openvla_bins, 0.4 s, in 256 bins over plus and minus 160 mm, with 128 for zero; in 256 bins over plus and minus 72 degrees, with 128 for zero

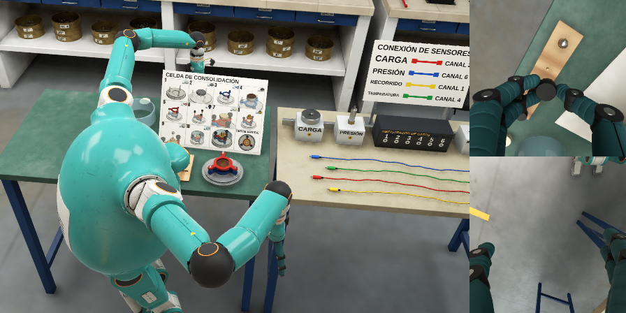R 99 272 1358, -5 75 66, -42 -61 67, 126, tips 0 -75 146, 12 74 147, -12 74 147. L -166 -299 2083, -5 74 67, 42 62 -66, 16, tips 0 17 146, 12 -17 147, -12 -15 147. Base. Camera 1260, 4 -75 -66

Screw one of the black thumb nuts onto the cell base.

128 128 128 128 128 128 255 128 128 128 128 128 128 128 128 128 130 86 89 128 128 128 3 128 128 128 128 128 128 128 128 128 128 128 128
